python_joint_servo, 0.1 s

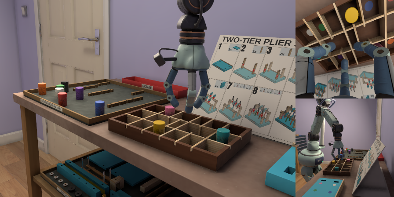R joints 22 29 88 4 53 -85, 489 -205 97, 0 -1 -100, 50 87 0, 46, tips 0 -31 146, 27 15 146, -27 16 147. Torso joints 230. Base. Camera 84 -712 280, 48 84 -26, 87 -49 4
arm.servo_j([0.388, 0.508, 1.543, 0.076, 0.929, -1.475])
arm.gripper.move(0.046)
arm.move_thumb(0.000, -0.031, 0.146)
arm.move_index(0.027, 0.015, 0.146)
arm.move_middle(-0.027, 0.016, 0.147)
torso.move(0.230)
base.move(0.000, 0.000, 0.000)

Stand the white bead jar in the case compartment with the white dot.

arm.servo_j([0.326, 0.433, 1.673, 0.069, 0.877, -1.413])
arm.move_middle(-0.027, 0.015, 0.147)
